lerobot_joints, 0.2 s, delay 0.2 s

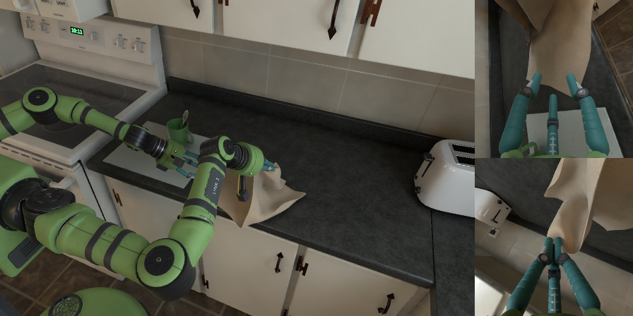R joints 73 99 -61 110 62 -64 -18, 477 -571 163, 66 -38 -64, -30 65 -70, 4. L joints 102 -22 -111 67 -107 25 17, 477 -349 66, 35 -72 -60, -91 -12 -40, 47. Torso joints 647. Camera -168 -734 774, 70 28 -66, 39 -92 2
{"right_j1.pos": 73.0, "right_j2.pos": 99.1, "right_j3.pos": -60.7, "right_j4.pos": 110.3, "right_j5.pos": 61.8, "right_j6.pos": -64.2, "right_j7.pos": -17.9, "right_grip.pos": 4, "left_j1.pos": 101.7, "left_j2.pos": -21.6, "left_j3.pos": -110.6, "left_j4.pos": 66.7, "left_j5.pos": -106.8, "left_j6.pos": 25.5, "left_j7.pos": 16.8, "left_grip.pos": 46, "t1.pos": 647.1}

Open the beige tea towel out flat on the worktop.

{"right_j1.pos": 73.0, "right_j2.pos": 99.0, "right_j3.pos": -60.6, "right_j4.pos": 110.2, "right_j5.pos": 61.8, "right_j6.pos": -64.4, "right_j7.pos": -18.0, "right_grip.pos": 0, "left_j1.pos": 99.9, "left_j2.pos": -21.9, "left_j3.pos": -110.6, "left_j4.pos": 64.6, "left_j5.pos": -104.5, "left_j6.pos": 24.0, "left_j7.pos": 12.0, "left_grip.pos": 46, "t1.pos": 646.2}
